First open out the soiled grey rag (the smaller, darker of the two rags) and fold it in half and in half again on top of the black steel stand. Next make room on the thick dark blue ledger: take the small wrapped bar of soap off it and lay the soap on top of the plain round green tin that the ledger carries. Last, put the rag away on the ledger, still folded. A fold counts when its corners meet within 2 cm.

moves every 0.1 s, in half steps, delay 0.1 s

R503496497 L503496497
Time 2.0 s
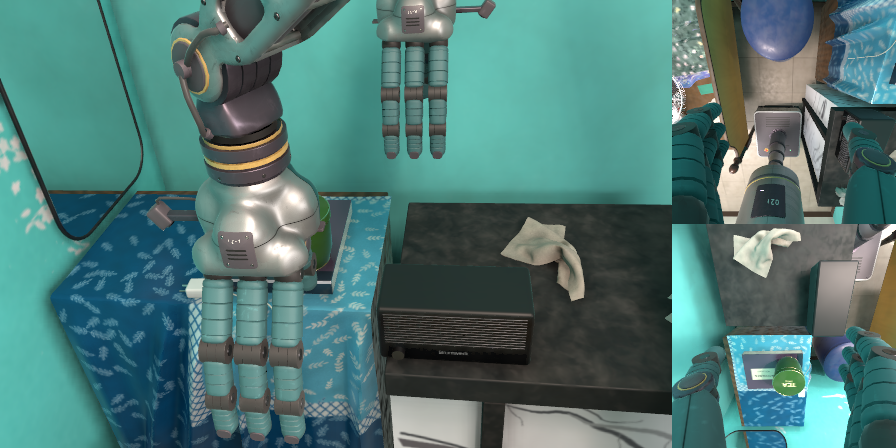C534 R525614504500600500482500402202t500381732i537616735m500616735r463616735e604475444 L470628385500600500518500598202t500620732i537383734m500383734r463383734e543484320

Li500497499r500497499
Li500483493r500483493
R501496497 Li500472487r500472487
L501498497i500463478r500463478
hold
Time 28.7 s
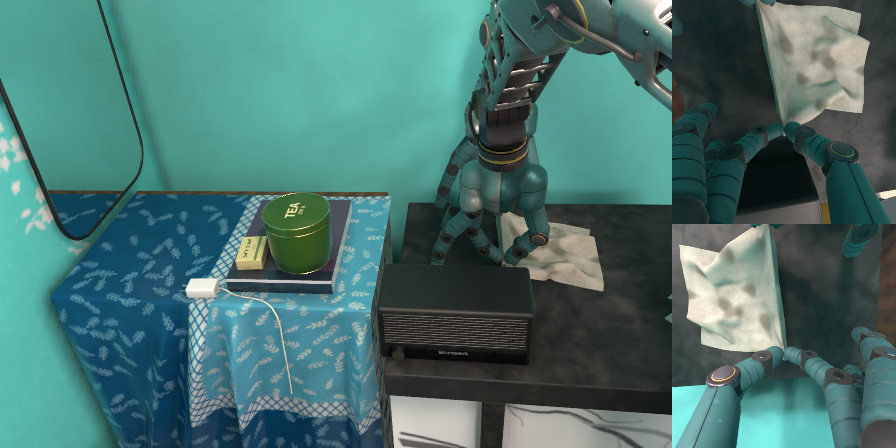C534 R568690546498599483404503527000t500485732i537624732m500512734r463625732e587522486 L559690493509598516594497465000t500515733i537376732m500488736r463376732e553539388

R444518508 L443520506
R463514503 L463514503e482538502
R487518498 L485518499
R505522496 L506522498
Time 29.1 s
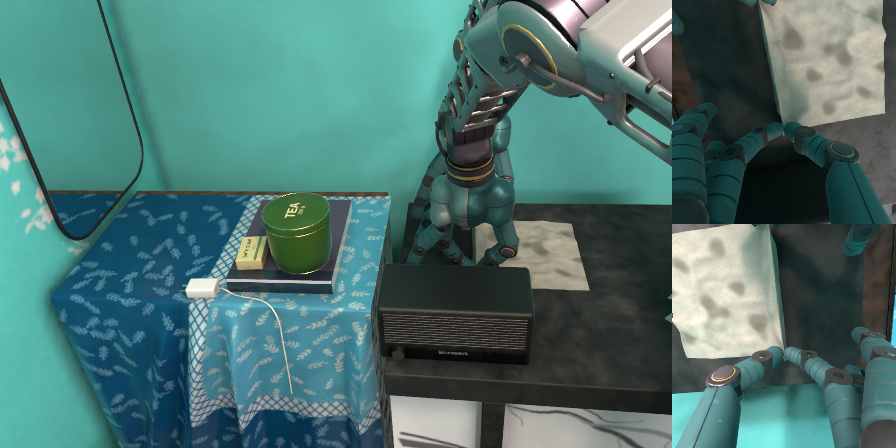C534 R558695548499599484404503527000t500485732i537624732m500512734r463625732e582528487 L549695495510598516594497465000t500515733i537376732m500488736r463376732e548546388

R513520496m500477489 L513520496t500481491i500499500
R508510498t500511495i500510495m500483492r500510495 L508512498t500487493i500489495m500521490r500490495
R496500499t500504498i500526485m500495497r500518491 L497502497t500493496i500478488m500510495r500475487
R489498499t500492500i500527484m500508500r500528484 L489498499t500504499i500470482m500496499r500468481
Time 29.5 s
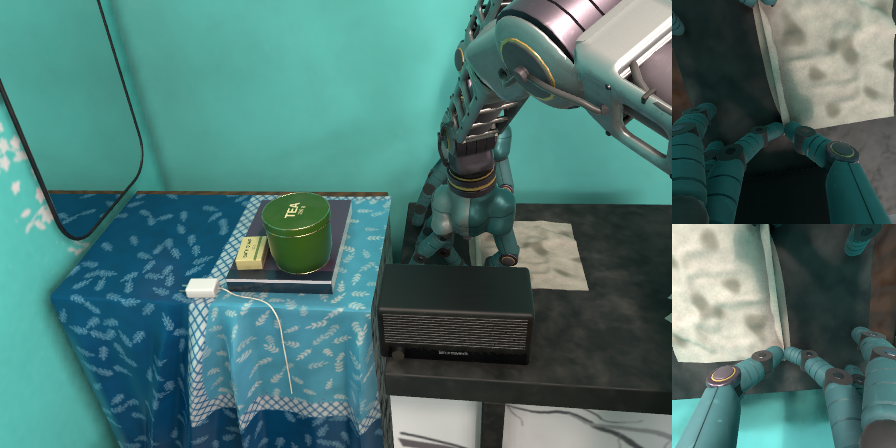C534 R559699547497599485404501527000t500484732i537629730m500512734r463630730e583530488 L550699495508598517594498465000t500515733i537370730m500488736r463370729e549547389

R485498500t500497500i500521486m500504500r500529480 L487498500t500500499i500474482m500500499r500478486
R489498499t500491501i500516488m500510501 L489498499t500506499i500482486m500494499r500483487
R491496499t500486501i500512491m500512501r500512490 L491496499t500512500m500489500
R497490499t500484501i500509493 L496488499t500518500m500486500
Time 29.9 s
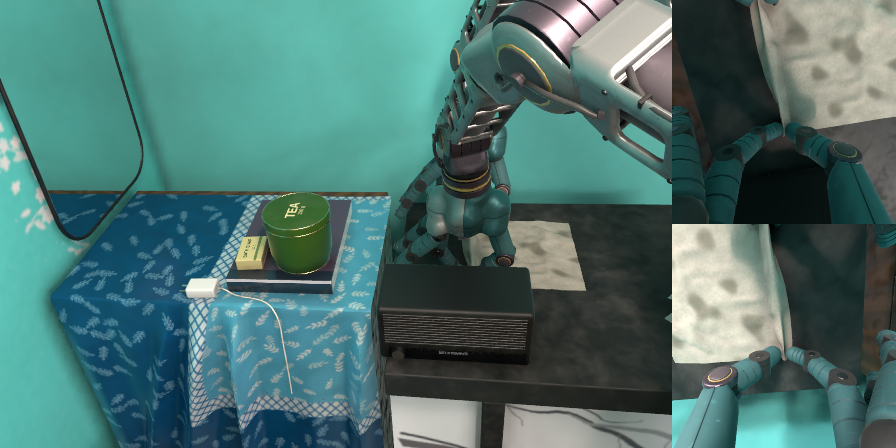C534 R556699548498599485404502527012t500479731i537658711m500519734r463661710e581531488 L547700495509598517594498465005t500518731i537343713m500484734r463340710e548548389

R501480497t500486500m500509500 L500478500t500518500i500494494
R506464498t500495500m500504500 L506464498t500507500i500494494
R511452494t500502500m500501500 L511454494t500499500
R525446492t500504500m500499500 L525448492i500496496
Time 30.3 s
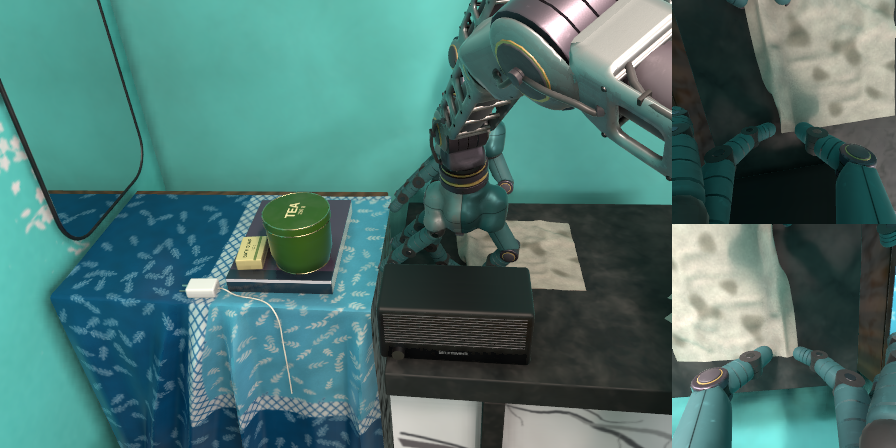C534 R556695548497599485404502527036t500465732i537664707m500529735r463665706e583526486 L547695496508598517594498465034t500534732i537342712m500472735r463336707e548544387

R539450490t500498500m500504500 L541450491500498500500t500502500m500495500
R558462490498498501500t500494500m500507500 L561462489498496501500t500507500i500496496m500492500
R572476488496496499500 L573476485496496501500i500492493
R580484487496496499500e528494508 L577484486496496501500
